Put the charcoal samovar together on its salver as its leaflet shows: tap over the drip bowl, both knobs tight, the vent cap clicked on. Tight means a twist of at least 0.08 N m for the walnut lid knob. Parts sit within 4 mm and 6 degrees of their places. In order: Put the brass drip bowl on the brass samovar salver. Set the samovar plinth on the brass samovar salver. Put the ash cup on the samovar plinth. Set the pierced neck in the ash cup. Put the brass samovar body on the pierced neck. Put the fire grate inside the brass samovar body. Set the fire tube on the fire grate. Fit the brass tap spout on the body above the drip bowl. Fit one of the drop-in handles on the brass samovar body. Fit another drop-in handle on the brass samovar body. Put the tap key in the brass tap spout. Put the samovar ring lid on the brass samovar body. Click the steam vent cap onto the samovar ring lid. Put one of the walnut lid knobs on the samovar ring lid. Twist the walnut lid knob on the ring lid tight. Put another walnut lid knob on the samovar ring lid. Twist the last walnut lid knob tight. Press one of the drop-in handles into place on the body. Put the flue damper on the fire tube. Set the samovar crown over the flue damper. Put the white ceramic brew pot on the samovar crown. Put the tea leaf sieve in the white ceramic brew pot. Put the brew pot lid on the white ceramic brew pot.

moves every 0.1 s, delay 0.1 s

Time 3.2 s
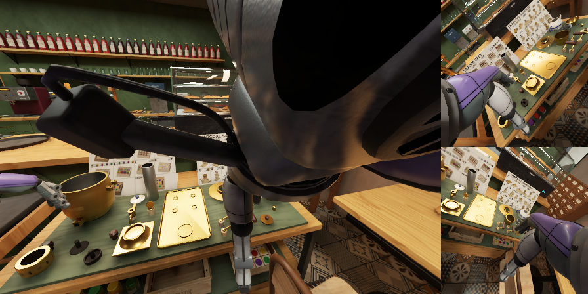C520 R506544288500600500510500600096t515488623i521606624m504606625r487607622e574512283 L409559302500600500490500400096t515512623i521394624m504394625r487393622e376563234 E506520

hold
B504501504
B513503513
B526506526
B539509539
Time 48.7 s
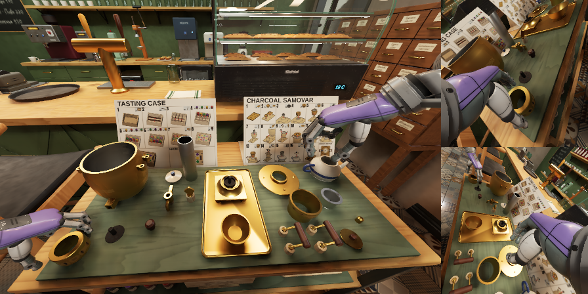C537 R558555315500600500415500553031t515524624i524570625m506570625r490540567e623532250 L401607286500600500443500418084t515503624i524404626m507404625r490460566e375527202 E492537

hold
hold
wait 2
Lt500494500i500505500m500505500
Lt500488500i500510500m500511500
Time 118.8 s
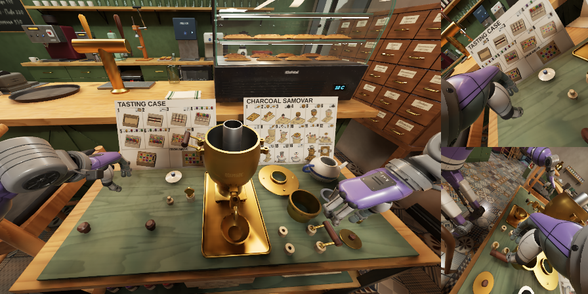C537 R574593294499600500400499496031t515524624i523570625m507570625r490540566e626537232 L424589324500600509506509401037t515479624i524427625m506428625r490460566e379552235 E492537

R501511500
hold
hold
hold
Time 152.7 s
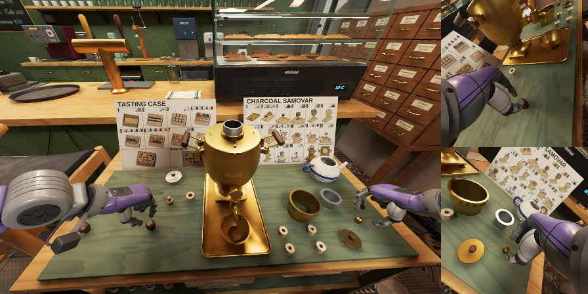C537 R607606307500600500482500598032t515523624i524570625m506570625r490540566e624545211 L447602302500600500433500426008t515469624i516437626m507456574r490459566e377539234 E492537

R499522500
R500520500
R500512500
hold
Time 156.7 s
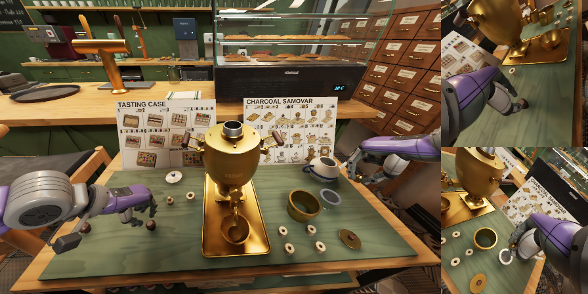C537 R579567311500600500454500589006t515537623i525559625m506558624r490542556e626538230 L447602302500600500433500426008t515469624i516437626m507456574r490459566e377539234 E492537

R447480509500484501500
R447480508500484501500
R446480508500484500500
R446481508500484500500
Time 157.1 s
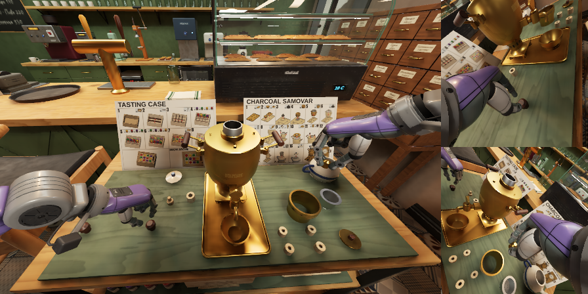C537 R557558314500600500435500576006t515537623i525559625m506558624r490542556e623530249 L447602302500600500433500426008t515469624i516437626m507456574r490459566e377539234 E492537

R446481508500483501500
R446480508500483501500e476476545
R447480508500484501500
R447479508500484500500
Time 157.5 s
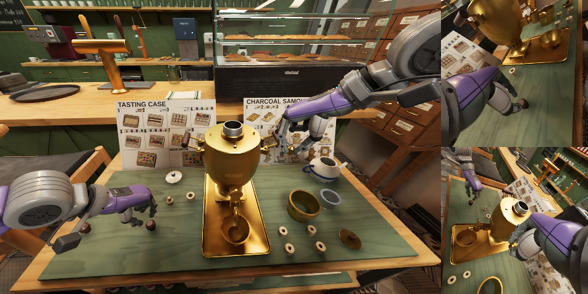C537 R535550317500600500419501558006t515537623i525559625m506558624r490542556e613520268 L447602302500600500433500426008t515469624i516437626m507456574r490459566e377539234 E492537

R447482508500484500500
R446486509500484501500
R456496507500487501500e468489529
R473510504500492501500
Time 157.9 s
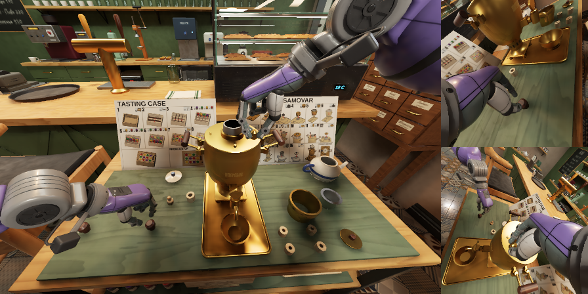C537 R513543321500600499408501538006t515537623i525559625m506558624r490542556e599513284 L447602302500600500433500426008t515469624i516437626m507456574r490459566e377539234 E492537

R489515501501496501500
R497511500
hold
hold
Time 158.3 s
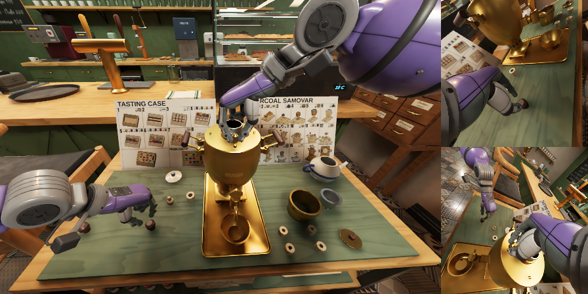C537 R508547321500600500406500533006t515537623i525559625m506558624r490542556e597514285 L447602302500600500433500426008t515469624i516437626m507456574r490459566e377539234 E492537

Rt503517493i497488495m500492497r500501500
hold
hold
hold
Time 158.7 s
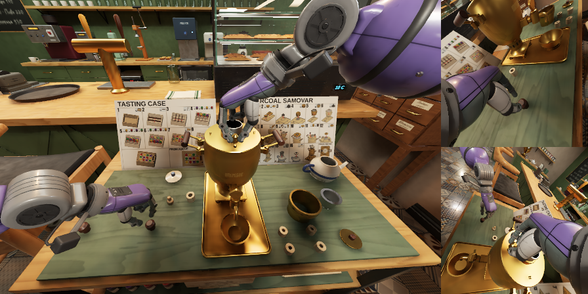C537 R508547321500600500406500533006t516537623i524558625m506558624r490543556e597514285 L447602302500600500433500426008t515469624i516437626m507456574r490459566e377539234 E492537

R501504500502500499500
R502508499503500499500
R501510499
R501508500
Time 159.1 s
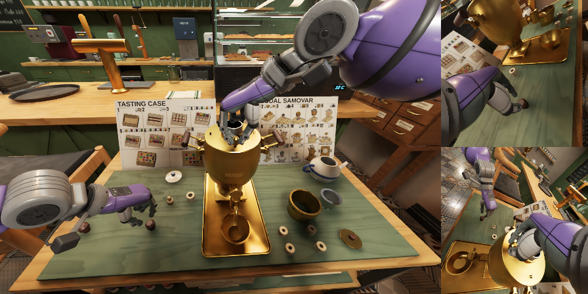C537 R508550321501600503406500533006t516537623i524558625m506558624r490543556e598515285 L447602302500600500433500426008t515469624i516437626m507456574r490459566e377539234 E492537

R500508501
R500508500
R500507500
R501509500
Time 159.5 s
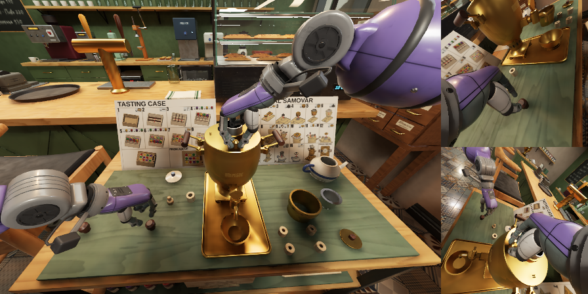C537 R508552321500600503406499533006t516536623i524558624m506557624r490543556e599516285 L447602302500600500433500426008t515469624i516437626m507456574r490459566e377539234 E492537

R501509500500500499500
hold
hold
hold
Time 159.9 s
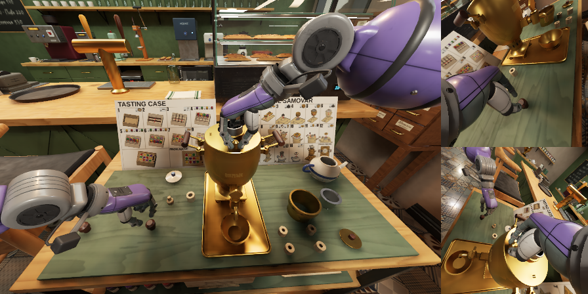C537 R508552321500600503406499533006t516536623i524558624m506557624r490543556e599517285 L447602302500600500433500426008t515469624i516437626m507456574r490459566e377539234 E492537

hold
R501506501
R501503501
R500500501
R500498501
hold
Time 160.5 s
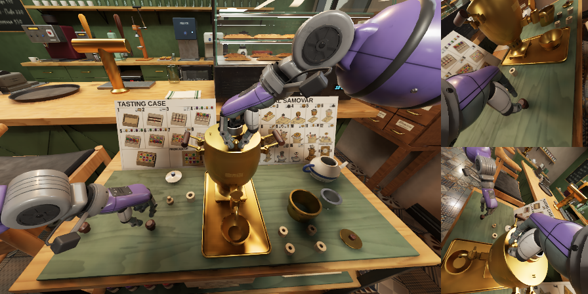C537 R509552321501600503406500533006t516536623i524558624m506557624r490543556e598516285 L447602302500600500433500426008t515469624i516437626m507456574r490459566e377539234 E492537

hold
R500499500
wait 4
R500503500
R500507500
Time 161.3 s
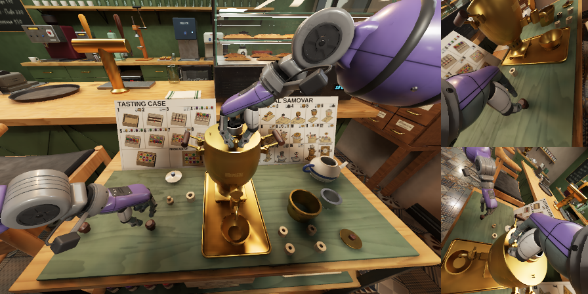C537 R509551321501600503406500533006t516536623i524558624m506557624r490543556e598516285 L447602302500600500433500426008t515469624i516437626m507456574r490459566e377539234 E492537

R501509500
R501511500
hold
Rt501519493i498492497
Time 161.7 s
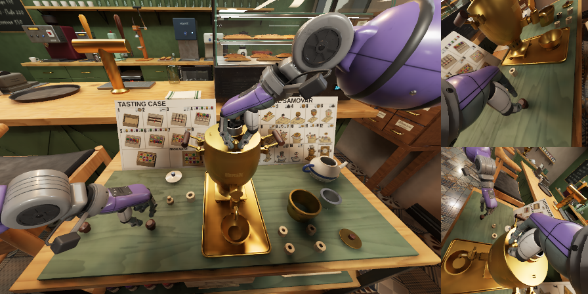C537 R508552322500600504406499533006t516536623i524558624m506557624r490543556e599517285 L447602302500600500433500426008t515469624i516437626m507456574r490459566e377539234 E492537

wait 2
R501507501
R501504501e500497499
R500501501
R500498501
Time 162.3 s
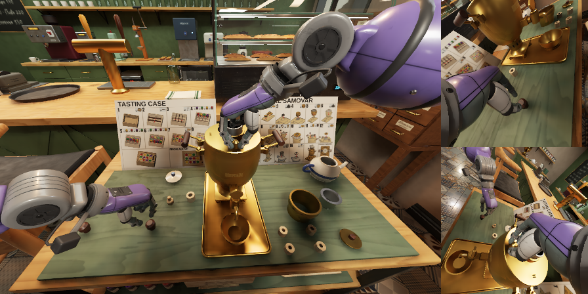C537 R509552321501600503406500533006t516537623i524558624m506557624r490543556e599516285 L447602302500600500433500426008t515469624i516437626m507456574r490459566e377539234 E492537

R500498500
hold
hold
R500499500
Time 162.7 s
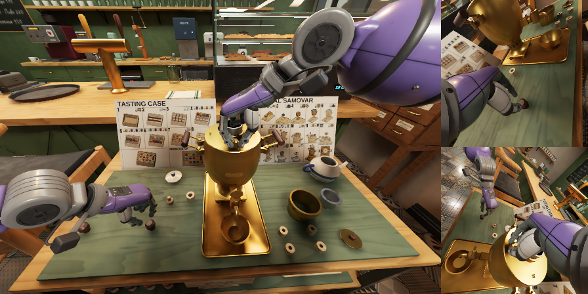C537 R509551321501600503406500533006t516537623i524559625m506558624r490543556e598515285 L447602302500600500433500426008t515469624i516437626m507456574r490459566e377539234 E492537

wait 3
Lt500501500i499498500m500500501
Lt500510502i500487502m499499512
Lt500525502i502473502m498487534
Lt500536499i506465499m498459546
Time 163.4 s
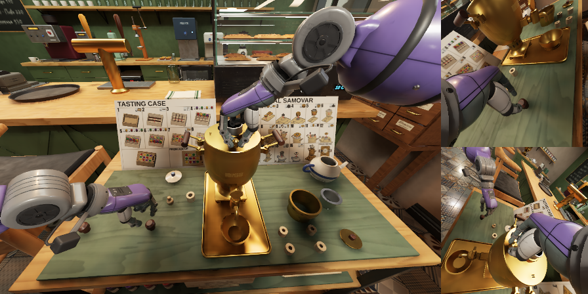C537 R509551321501600503406500533006t516537623i524559625m506558624r490543556e598515285 L447602302500600500433500426025t515480626i516423628m506455589r490459566e377539234 E492537

Lt501533497i506472497m499447538
Li506483496m502452516
Lm502473502
Lm502488499
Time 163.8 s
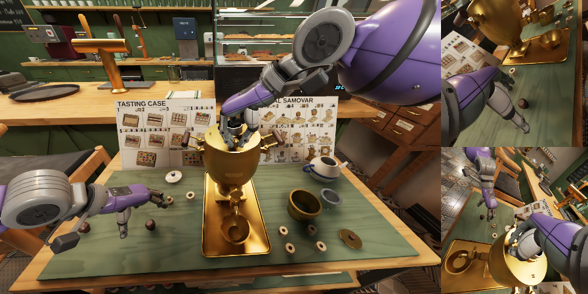C537 R509551321501600503406500533006t516537623i524559625m506558624r490543556e598515285 L447602302500600500433500426096t515512623i523395624m506398626r490459566e377539234 E492537

hold
hold
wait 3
Rt502518494i498490497m500492496
hold
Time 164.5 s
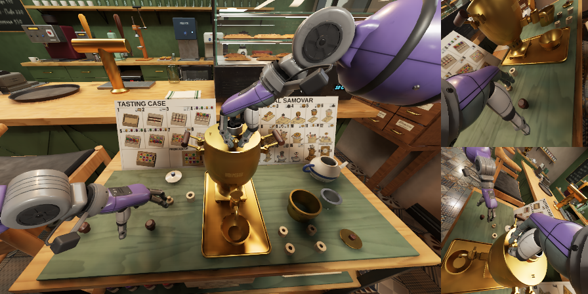C537 R509551321501600503406500533006t516537623i524559625m506558624r490543556e598515285 L447602302500600500433500426096t515512623i524394624m507394625r490459566e377539234 E492537

hold
hold
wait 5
Rt502517493 Lt500497501i500502501
Rt501508497i499495498m500496498 Lt499489502i500511502m500506500
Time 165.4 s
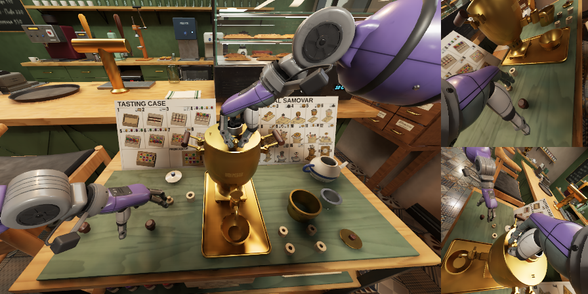C537 R509551321501600503406500533006t516537624i525558625m506558624r490543556e598515285 L447602302500600500433500426096t515512623i524394624m507394625r490459566e377539234 E492537

Rt500499500i500501500m500501500 Lt500484501i500516501m500512500
Lm500512500
Rt500499500i500502500m500502500 Lt500491500i500510500m500512500
Rt500498500i500502500m500502500 Lt500490500i500511500m500512500
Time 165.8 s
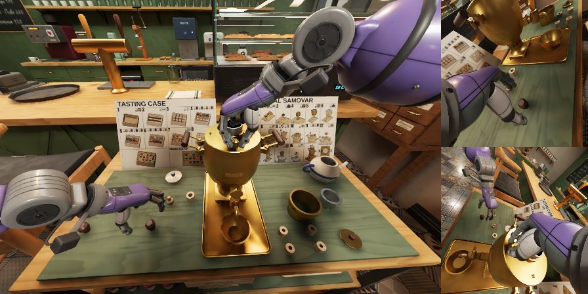C537 R509551321501600503406500533010t516535624i525560625m506560625r490543556e598515285 L447602302500600500433500426072t515496624i523411625m507407625r490459566e377539234 E492537

Rt500497500i500503500m500503500 Lt500486500i500512500m500512500
Rt500492500i499508500m500509500r500498504 Li500510500m500512500
Ri499506500r500497506 Lt500497500i500505500m500505500
Rt499494500m501505500r500497507 Lt500498500m500505500
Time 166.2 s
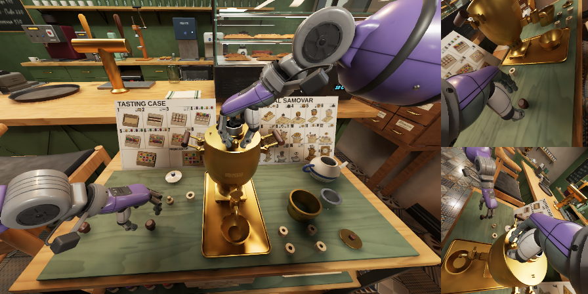C537 R509551321501600503406500533024t516528624i524567625m506567625r490541559e598515285 L447602302500600500433500426046t515483625i523424626m507421626r490459566e377539234 E492537

Rm501501501r500499506 Lt500498499i500502499m500502499
Lt500487498i500507499m500507498r500500498
Lt500499500i500501500m500501500r500501500
R500495500r500500501 L500506500t500493499i500503500m500505500r500500499
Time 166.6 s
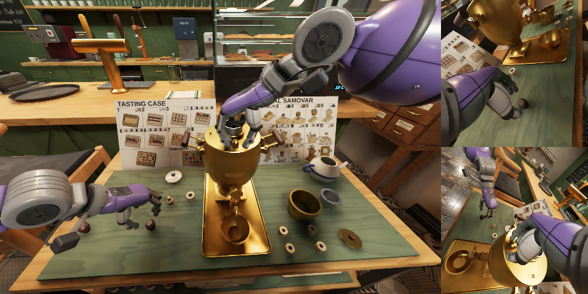C537 R509551321501600503406500533028t515526624i524568625m507568625r490540565e598515285 L447602302500600500433500426034t515476623i523428625m507426624r490460565e377539234 E492537

R500486500 L500515500t500505501i500496501m500498501r500500501
R500479500 L500521499
R500478500 L500522499
R500484500 L500516500i500499500m500499500
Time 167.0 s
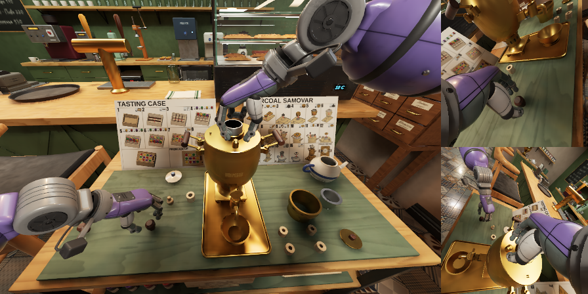C537 R509544321501600503406500533028t515526624i524568625m507568626r490540566e597513285 L447609302500600500433500426041t515480624i523425626m507425625r490460566e377542235 E492537

L500508500
R500499500
hold
hold
R499510501498500501500
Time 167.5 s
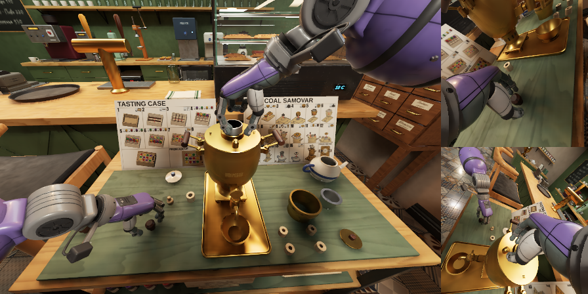C537 R509542321501600503406500533028t515526624i524568625m507568626r490540566e597512285 L447611302500600500433500426041t515481624i523425626m507424625r490460566e378542235 E492537

R499519501497500501500
R499523501
R499520500e502505500
R500513500
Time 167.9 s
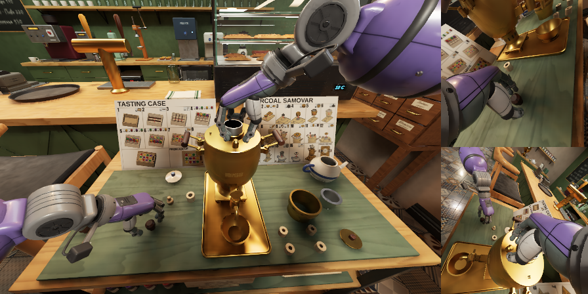C537 R508549322500600500406500533028t515526624i524568625m507568626r490540566e598516285 L447611302500600500433500426041t515481624i523425626m507424625r490460566e378542235 E492537

hold
hold
hold
Rt500502500i500497500m500497500
Rt500504500i500495500m500494500
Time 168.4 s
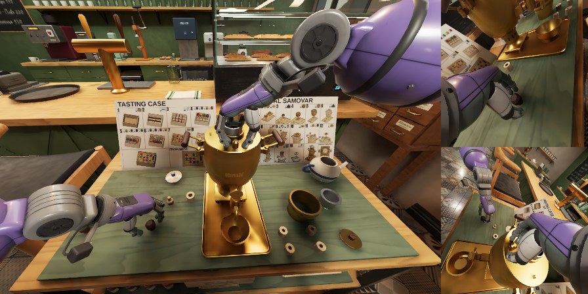C537 R508552322500600500406500533027t515526624i524567625m507568626r490540566e598516285 L447611302500600500433500426041t515481624i523425626m507424625r490460566e378543235 E492537

hold
Rt500504500i500495500m500494500
Rt500504500i500495500m500494500
Ri500495500m500494500
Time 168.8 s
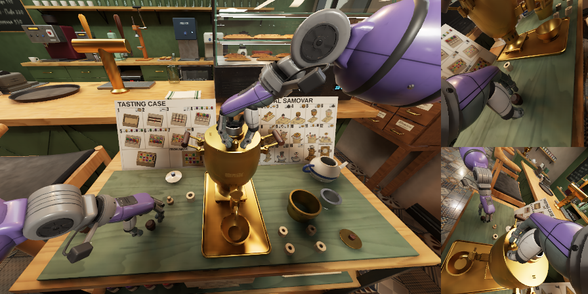C537 R508552322500600500406500533015t515531624i524561625m507560626r490540566e598516285 L447611302500600500433500426041t515481624i523425626m507424625r490460566e378543235 E492537

Rt500503500i500495500m500494500
Rt500504500i500494500m500499499
Rt500501500i499499500m500498499
Rt501508497i498496498m499495497r500500499
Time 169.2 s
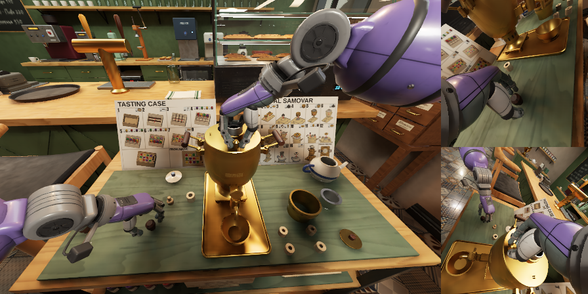C537 R508551322500600500406500533010t515532625i525557626m507558626r490540566e598516285 L447611302500600500433500426041t515481624i523425626m507424625r490460566e378543235 E492537

Rt501514495i498494497m499491496r500500497
Rt501514495i499493497
Ri499492497r500500497
R500498500r500500497
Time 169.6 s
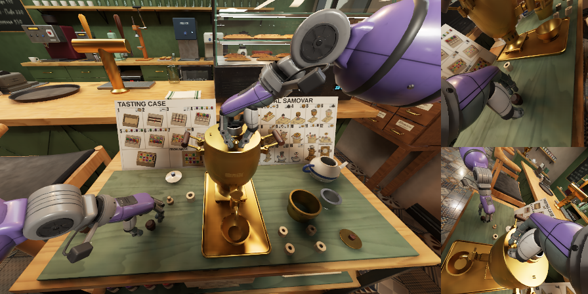C537 R508552322500600500406500533007t515534624i524557625m506556625r490540563e598516285 L447611302500600500433500426041t515481624i523425626m507424625r490460566e378543235 E492537

R500496500
R500496500r500500497
hold
Rr500501497
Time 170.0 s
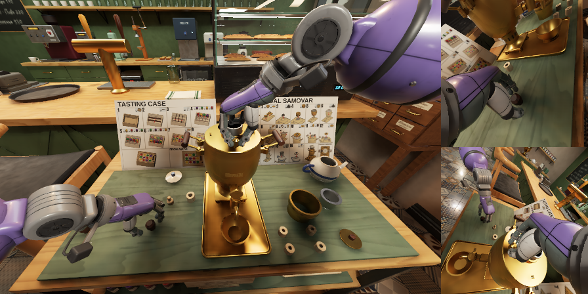C537 R508550322500600500406500533007t515534624i524557625m506556625r490540559e598516285 L447611302500600500433500426041t515481624i523425626m507424625r490460566e378543235 E492537

hold
hold
Rm500493497r500501499
hold
hold
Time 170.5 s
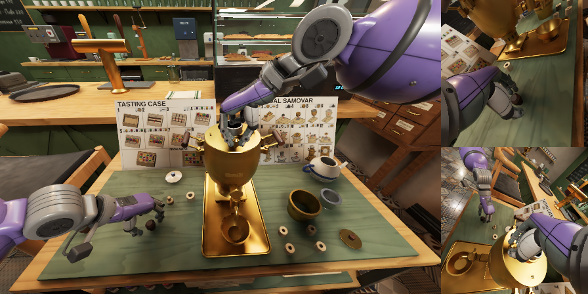C537 R508550322500600500406500533007t515534624i524557625m506556625r490542557e598516285 L447611302500600500433500426041t515481624i523425626m507424625r490460566e378543235 E492537

R500497500r500501499
R500494500
hold
hold
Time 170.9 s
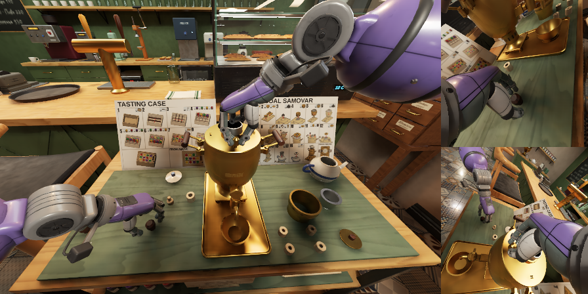C537 R508549322500600500406500533007t516534624i524557625m507556625r490543556e598515285 L447611302500600500433500426041t515481624i523425626m507424625r490460566e378543235 E492537

hold
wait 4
R500500499502500501500
R499501499504500501500
R500503499505500501500
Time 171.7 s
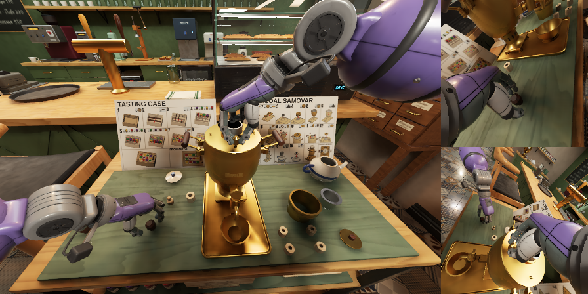C537 R508549322499600503406498533007t516534624i524557625m507556625r490543556e598515285 L447611302500600500433500426041t515481624i523425626m507424625r490460566e378543235 E492537

R500504500504500501500
R500505500
R500506500
R500506500
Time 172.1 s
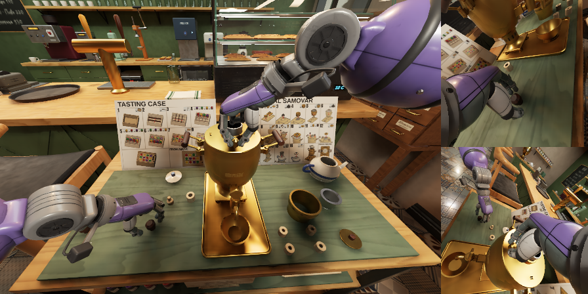C537 R508551322498600506406496533007t515534624i524557625m507556625r490543556e599516284 L447611302500600500433500426041t515481624i523425626m507424625r490460566e378543235 E492537

R500506500
R500507500
R500509500t500515495i498492497
R500509501t501517494i497491496m499492496
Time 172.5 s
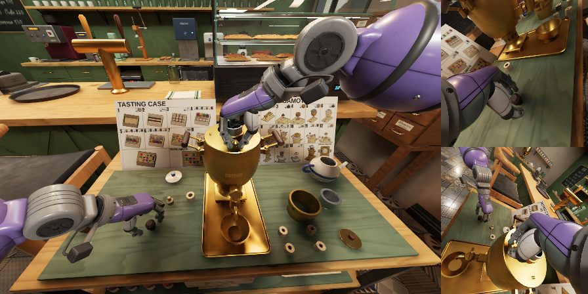C537 R508552322498600507406496533007t516534623i524557625m507556625r490543556e600517284 L447611302500600500433500426041t515481624i523425626m507424625r490460566e377543236 E492537

Rt501519494i497490496m499491496
hold
Rm499489495
Rt502519493
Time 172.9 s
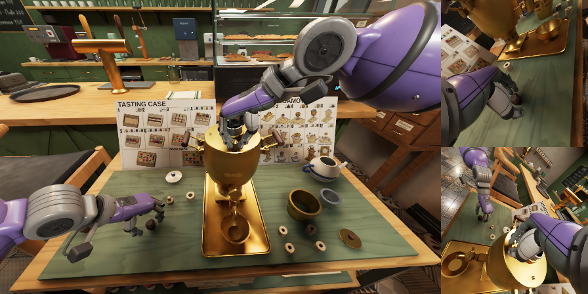C537 R508552322498600507406496533007t515535623i524557625m506556625r490543556e599517285 L447611302500600500433500426041t515481624i523425626m507424625r490460566e378543236 E492537

hold
hold
R501506501
R501502501
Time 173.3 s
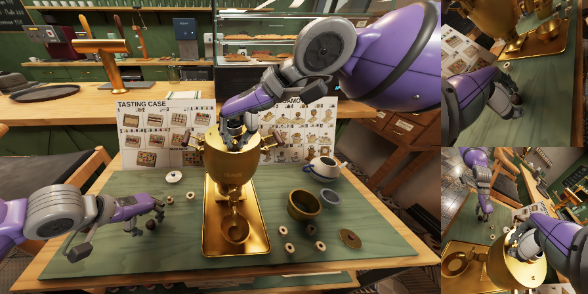C537 R508552322498600507406496533006t516535623i524557625m505555625r490543556e599517285 L447611302500600500433500426041t515481624i523425626m507424625r490460566e378543236 E492537

R500498501
R500496501
R500495500t501515495i498491497m500492496
Rt500512496i499492497m501494497
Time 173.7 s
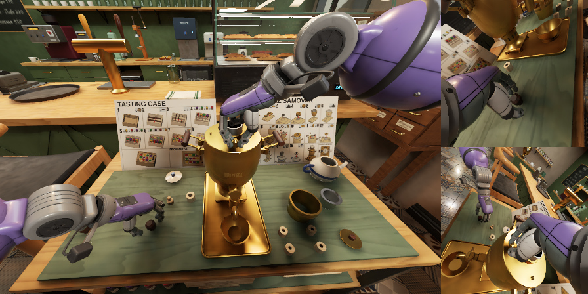C537 R508551322498600506406496533006t516535623i524557625m505555625r490543556e599517284 L447611302500600500433500426041t515481624i523425626m507424625r490460566e378543235 E492537

hold
hold
Rt500513496
hold
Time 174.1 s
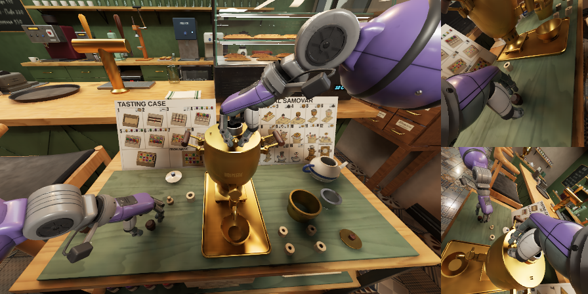C537 R508551322498600506406496533007t516534624i524557625m507555625r490543556e599517284 L447611302500600500433500426041t515481624i523425626m507424625r490460566e378543235 E492537

hold
R500496500t501520492i497490496m499491495
R500492500t501522491i497489496m499490495
R500490500e499494499
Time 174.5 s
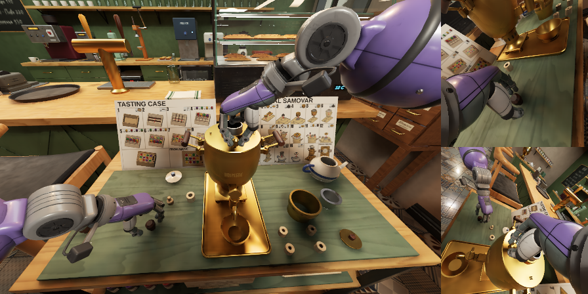C537 R508549322498600507406496533007t516535623i524557625m507555625r490543556e599516284 L447611302500600500433500426041t515481624i523425626m507424625r490460566e378543235 E492537

R500492500m499489495e498493499
R500495500t501521492i497488495
hold
hold
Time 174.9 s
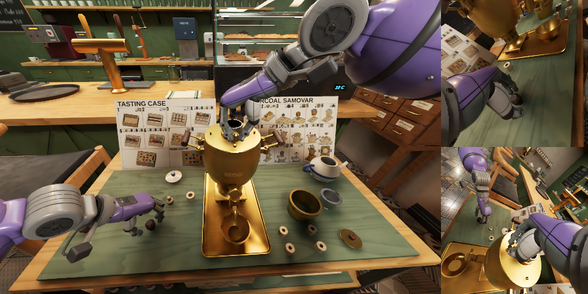C537 R508546322498600507406496533006t516535623i524557625m506555625r490543556e599514284 L447611302500600500433500426041t515481624i523425626m507424625r490460566e378542235 E492537

hold
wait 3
R500504500501500498500
R499507500502500497500
R499509500502500497500
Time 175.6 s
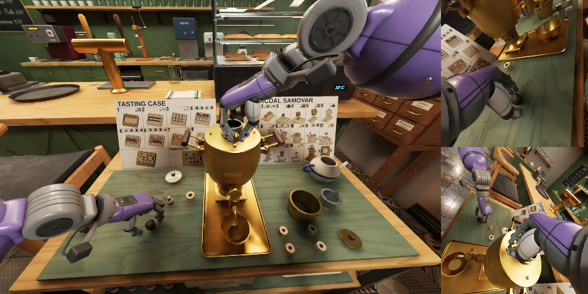C537 R508548322501600508406498533006t516535623i524557625m506555625r490543556e598514284 L447611302500600500433500426041t515481624i523425626m507424625r490460566e378542235 E492537

R500508500
R500508500501500499500
R500507500
R500505500
